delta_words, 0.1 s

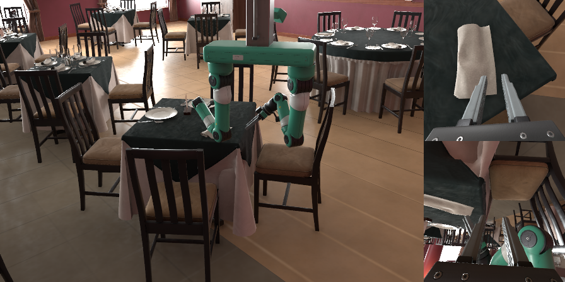R 172 877 2071, -70 69 15, -20 0 -98, 31. L -16 946 2228, 36 82 44, 78 -1 -63, 27. Base. Camera 1757, -2 42 91, 100 4 0

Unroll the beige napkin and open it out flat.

R right 0 L left 21 down 31 near 3 tipnear 1 ccw 1 tipleft 1
